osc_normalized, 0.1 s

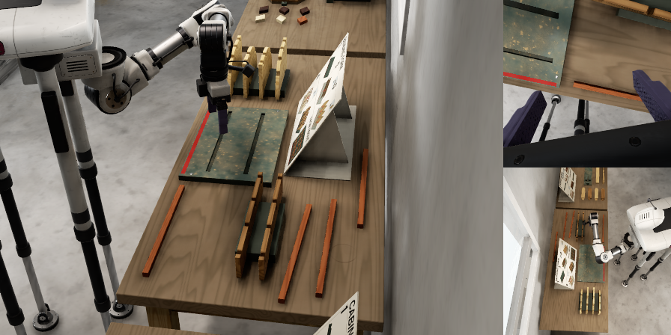R 519 -234 252, 0 0 -100, 12 -99 -1, 99. Base. Camera 371 -1663 1125, 13 80 -58, 98 -18 -3

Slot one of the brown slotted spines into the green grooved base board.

[0.013, -0.058, -0.042, 0.000, -0.009, 0.104, -0.07, 0.000, 0.000, 0.000]
